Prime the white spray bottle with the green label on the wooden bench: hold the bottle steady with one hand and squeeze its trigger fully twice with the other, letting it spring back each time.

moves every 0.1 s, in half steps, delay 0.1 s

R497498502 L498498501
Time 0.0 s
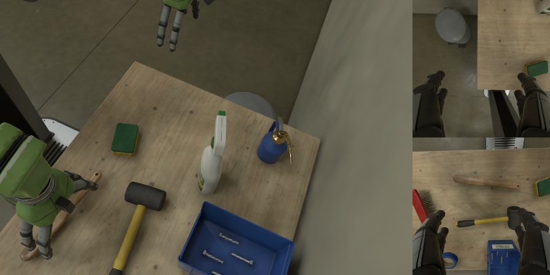C560 R446659295500600500540500591126t518426647i518574647m482574647r482426647e386624335 L497652426499600500459500409126t518574647i518426647m482426647r482574647e427616444

R498498501494498502500t500506500i500494500m500494500r500506500 L494502494499500496500
R499498503484494505500t500512500i500489500m500489500r500511500 L489508483496498491500
R499496503474488508500t500511500i500489500m500489500r500511500e506504527 L487512473496498486500e492526496
R501492502463484510500t500509499i500489499m500489499r500511499 L487514470495498484500
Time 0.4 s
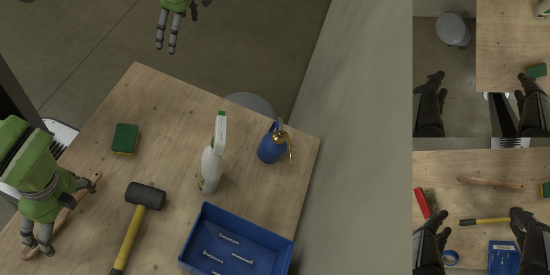C560 R446659295497600492537508592114t518435647i518565647m482565647r482435647e386625336 L497653423504600499460500408126t518574647i518426647m482426647r482574647e425619444

R505492504452480510500t500506500i500491500m500491500r500509500 L485516467495498482500
R508490504444476510500t500505500i500496500m500496500r500504500 L485518462494498480500
R508488504441476508500t500501500i500499500m500499500r500501500 L486518457493496478500
R509488503439476502500t500504502i500485501m500485501r500515501 L486520457493496478500
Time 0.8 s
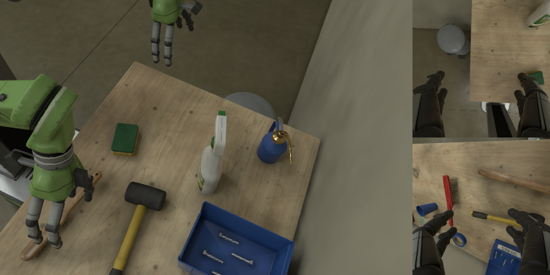C560 R448657294495587451519549585097t518443647i518556647m482556647r482443647e385633349 L494657414520598495462503407126t518574647i518426647m482426647r482574647e417632442

R509486506440476499500t500498500i500498500m500498500r500502500 L487520458494498480500
R507484507440476499500t500502500 L487518458494498480500
R509480511438474500500t500502499 L487520458494498480500
R513480513438472505500 L487522458493498478500
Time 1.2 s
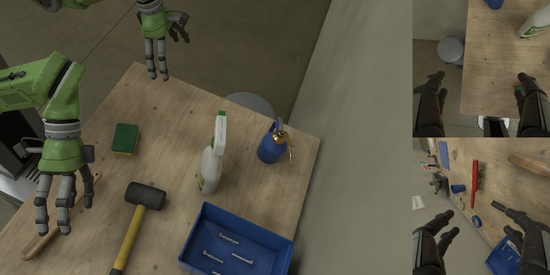C560 R451652294508558419505581558093t518444647i518553647m482553647r482447647e377648359 L492662405534593491465504407126t518574647i518426647m482426647r482574647e411643440

R516480513440472504500 L489522457491496479500
R517480515440470504500e447544521 L491522458491496479500
R520478520440470504500 L492522455493498478500
R522480522442468502500 L490522456494498480500
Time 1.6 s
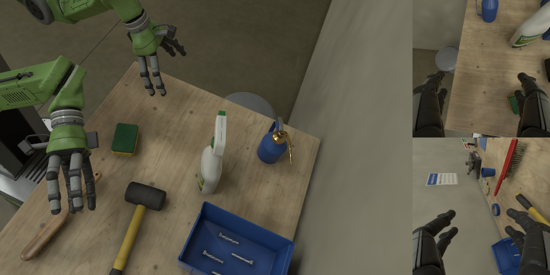C560 R456646297526519405494598518092t518446647i518554647m482554647r482446647e366658364 L491667395549586487468504405126t518574647i518426647m482426647r482574647e405653439

R524478525442466502500 L491520458494498480500
R528478527443464504500 L493520457493498478500
R531480532443464509500 L495520456493498478500
R533482536446462512500 L496522454493498478500
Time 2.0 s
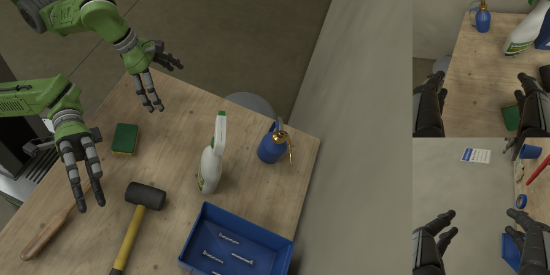C560 R462641303546486412491598480092t518446647i518554647m482554647r482446647e359664365 L490670387560579485470504405126t518574647i518426647m482426647r482574647e401659438

R536486541447460514500 L497522456493496478500
R539488544449460517500 L497520459493496478500
R539492548451460523500 L497518459493498478500
R540496553453460526500 L496518457493498478500
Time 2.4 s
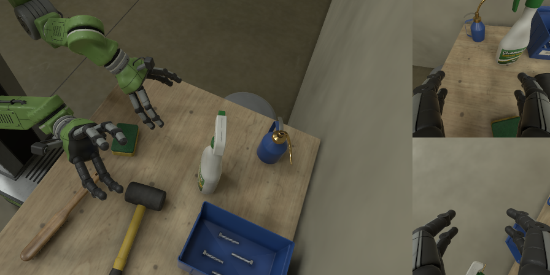C560 R471637313571465439491581442092t518446647i518554647m482554647r482446647e352669364 L490675377572568483473504404126t518574647i518426647m482426647r482574647e397665437

R541502555456462531500 L496518457493498478500
R542508553459462536500 L497522456493498478500
R543512551460464541500 L499522455493498478500
R542514549461466542500 L499520455493498478500
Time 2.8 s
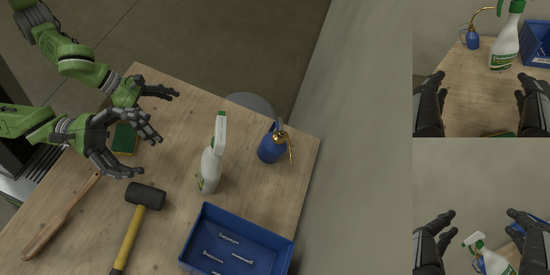C560 R481638326592471473494557418092t518446647i518554647m482554647r482446647e350670363 L491679367582555482476503403126t518574647i518426647m482426647r482574647e394669436

R537520545463470546500 L500520457493498478500
R534528540465476552500e527442490 L500522457493498478500
R533528536466480554500e538456489 L502520456493498478500
R531528532467486555500 L504520455493498478500
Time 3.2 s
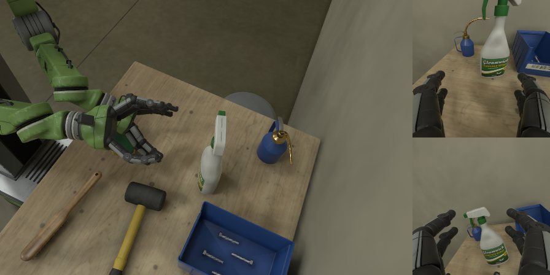C560 R490644336600501496496530405092t518446647i518554647m482554647r482446647e354659361 L491683357590540481479502402126t518574647i518426647m482426647r482574647e393672433

R526526528469492554500 L506520458494498480500
R520520523473496549500 L504516462495498482500
R512518518477500541500 L502514467496498486500
R506512513482502531500 L503512472496500486500
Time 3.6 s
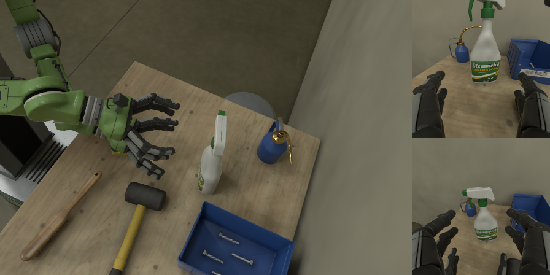C560 R496651342592539497494505400092t518446647i518554647m482554647r482446647e365647360 L493688347595526482481501402126t518574647i518426647m482426647r482574647e395674425

R503506508489500519500 L500508481496500491500
R501500504497500509500 L497504492
R498500504
R498498504
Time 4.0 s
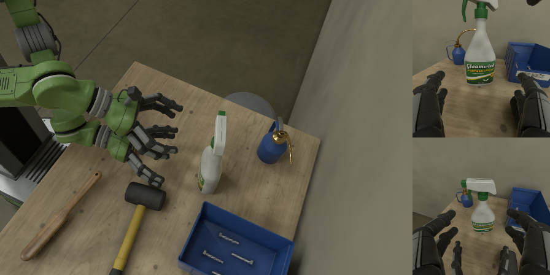C560 R497653343588547494493500400092t518446647i518554647m482554647r482446647e368645361 L493689344596522482481500402126t518574647i518426647m482426647r482574647e395674423

hold
hold
L499498503
R497498502 L499496506
hold
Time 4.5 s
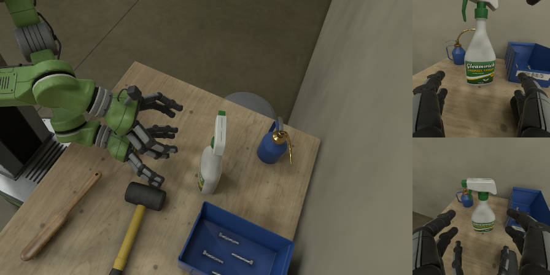C560 R497653343588547494493500400092t518446647i518554647m482554647r482446647e368645361 L493689344596522482481500402126t518574647i518426647m482426647r482574647e395674423

hold
L498498501
hold
R501500502 L506500501
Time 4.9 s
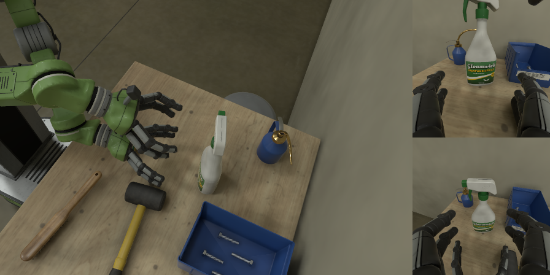C560 R496653343588547494493500400092t518446647i518554647m482554647r482446647e368645361 L493689345596522482481500402126t518574647i518426647m482426647r482574647e395674424

R511502502e515508497 L531502496e505496497
R521506503e526514495 L558506493e535482472
R526508500 L575512491
R528508498499498498500 L580514490500500500500
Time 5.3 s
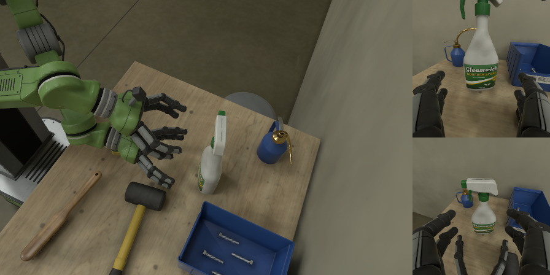C560 R501654343588547494493500400092t518446647i518554647m482554647r482446647e372646360 L504690343596521482482500402126t518574647i518426647m482426647r482574647e402671419

R527512501 L579514489
R526508502 L574512489
R518504502 L557510491
R513502501 L537506495
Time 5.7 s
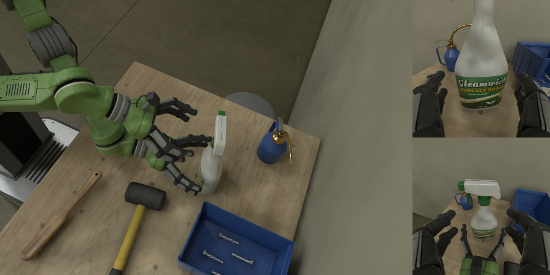C560 R507656342588547495494500400092t518446647i518554647m482554647r482446647e377646359 L520694340596521482482501402126t518574647i518426647m482426647r482574647e413663411

Re515512497 L516502499e517482489
hold
hold
hold
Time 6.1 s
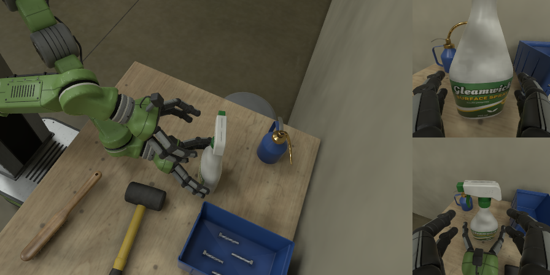C560 R507656342588547495494500400092t518446647i518554647m482554647r482446647e378647359 L522694340596521482481501402126t518574647i518426647m482426647r482574647e415661410

hold
R501502502 Lt500499500i500501500m500501500r500499500
R514506500 L500498500t500494500i500506500m500506500r500494500
R526512500 L501498497t500488500i500512500m500512500r500488500
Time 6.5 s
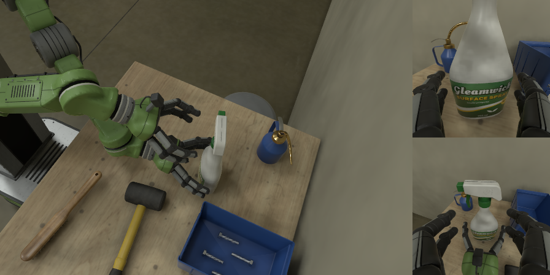C560 R508657342588547495494500400092t518446647i518554647m482554647r482446647e378647359 L522694340596521482481501402126t518573647i518427647m482427647r482573647e415661410

R532516498 Lt500489500i500512500m500512500r500488500
R535518499501502502500 Lt500491500i500511500m500511500r500489500
R535518499 Lt500494500i500511500m500511500r500489500
R533516500 Lt500495500i500511500m500499500r500489500
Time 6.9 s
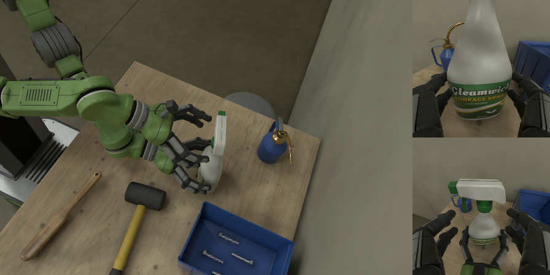C560 R517661341588548494494500400092t518446647i518554647m482554647r482446647e386645358 L523694339596522482481501402101t518559647i518442647m482441647r482558647e415661409

R524512501 Lt500495500i500498500r500501500
R514508500 Lt500497500i500501500m500501500r500499500
R504504499 Lt500494501i500520501m500521501r500481501
Lt500482501i500540497m500539498r500463498
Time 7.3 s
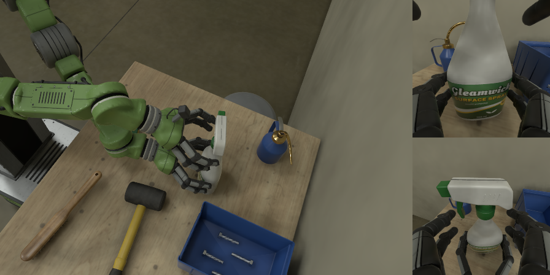C560 R521664341588548494493500400092t518446647i518554647m482554647r482446647e390645358 L523694339596522482481500402098t518556647i518442647m482441647r482556647e415661409

Lt500471499i500553491m500552493r500450492
Lt500470499i500549492m500549493
Rt500505500i500498500m500498500r500502500 Lm500547493
Rt500511500i500492500m500492500r500508500 Lm500547494
R498498501t500513500i500489500m500489500r500511500 Lt500470498
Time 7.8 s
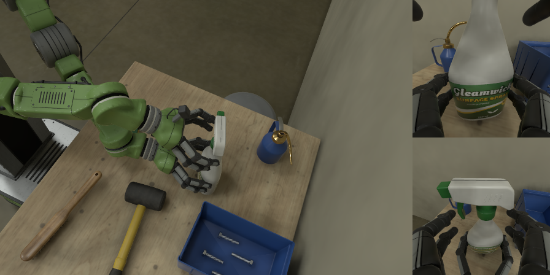C560 R521664341588548494493500400089t518449647i518554647m482554647r482446647e390645358 L523694339596522482481500402094t518556648i518446647m482444647r482556647e415661409

Rt500508500i500489500m500489500r500511500
Rt500504500i500489500m500489500r500511500
Rt500490500i500488500m500488500r500512500
Ri500488500m500488500r500512500
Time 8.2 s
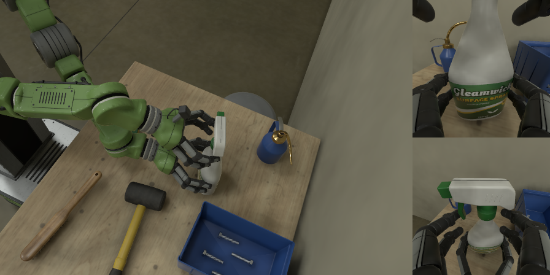C560 R521664341588548494493500400067t518458647i518540647m482540647r482460647e390645358 L523694339596522482481500402094t519556647i518446647m482444647r482556647e415661409

Ri500488500m500488500r500512500
Ri500488500m500488500r500512500
Ri500500499m500487500r500513500
Rt500507500i500494499m500496499r500504499
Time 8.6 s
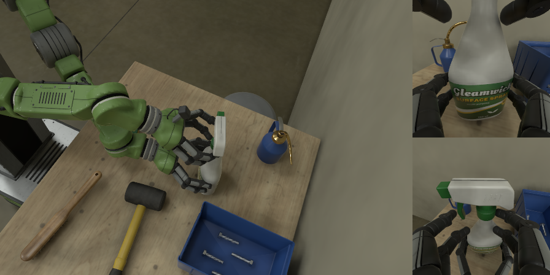C560 R521664341588548494493500400067t518448647i518531647m482528647r482472647e390645358 L523694339596522482481500402094t519556647i518446647m482444647r482556647e415661409

Rt500518499i500481494m500486494r500514494
Rt500515499i500483496m500489495r500508496
Rt500513498i500481495m500487495r500511496
Rt500512499i500481495m500488497
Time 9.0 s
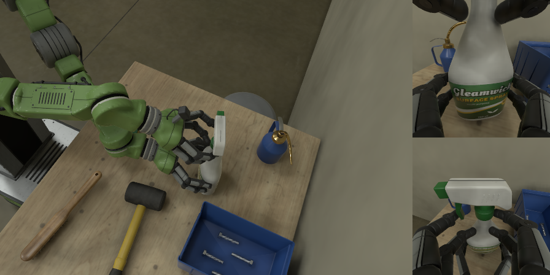C560 R521664340588548494493500400055t518457647i518527646m482520644r482486643e390645358 L523694339596522482481500402094t519556647i518446647m482444647r482556647e415661409

Rt500513499i500481495m500488497r500506499
Rt500513499i500480494m500487497r500505499
Rt500513498i500480493m500487496r500504498
Rt500513498i500478492m500486495r500506497
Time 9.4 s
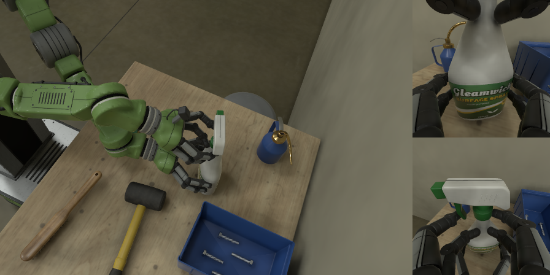C560 R521664340587548494493499400049t518460647i518525646m482518644r482490642e390645358 L523694339596522482482500402094t519556647i518446647m482444647r482556647e415661409

Rt501514498i500477492m500484495r500507497
Ri500476491m500483494r500508497
Rt501515497i500475490m500482493r500509496
Ri500474490m500482493r500511495
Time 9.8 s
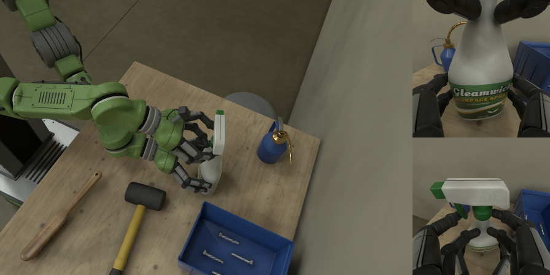C560 R521664340587548493493499400046t518462647i518524646m482517644r482491642e390644358 L523694339596522482482499402094t519556647i518446647m482444647r482556647e415661409

Rt500515497i500473489m500481492r500512494
Rt500516497i500471488m500479492r500514494
R501498509502498496500t500516496i500470487m500479491r500515493
Rt500516496i500469486m500478490r500516492
